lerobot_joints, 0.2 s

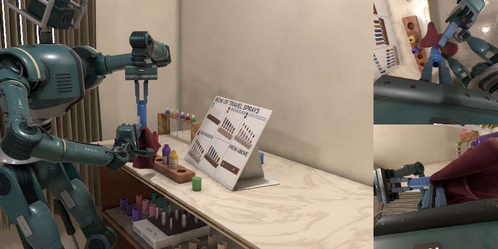R joints 52 45 -88 102 13 45 -47, 377 3 192, -4 97 26, 1 26 -97, 5. L joints 99 23 -79 107 102 -101 -158, 376 36 288, 0 -1 -100, -90 -43 0, 15. Torso joints 409. Base. Camera 948 -1338 497, -28 94 -20, 96 28 0
{"right_j1.pos": 51.9, "right_j2.pos": 45.4, "right_j3.pos": -87.5, "right_j4.pos": 101.6, "right_j5.pos": 12.7, "right_j6.pos": 45.3, "right_j7.pos": -46.7, "right_grip.pos": 4, "left_j1.pos": 98.8, "left_j2.pos": 22.6, "left_j3.pos": -78.7, "left_j4.pos": 107.5, "left_j5.pos": 102.2, "left_j6.pos": -100.7, "left_j7.pos": -157.6, "left_grip.pos": 14, "t1.pos": 408.7, "forward.pos": 0.0, "left.pos": 0.0, "turn_left.pos": 0.0}

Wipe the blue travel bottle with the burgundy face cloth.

{"right_j1.pos": 51.8, "right_j2.pos": 45.3, "right_j3.pos": -87.4, "right_j4.pos": 101.6, "right_j5.pos": 12.8, "right_j6.pos": 45.4, "right_j7.pos": -46.8, "right_grip.pos": 0, "left_j1.pos": 98.8, "left_j2.pos": 22.8, "left_j3.pos": -78.7, "left_j4.pos": 107.6, "left_j5.pos": 102.2, "left_j6.pos": -100.5, "left_j7.pos": -157.6, "left_grip.pos": 0, "t1.pos": 408.7, "forward.pos": 0.0, "left.pos": 0.0, "turn_left.pos": 0.0}
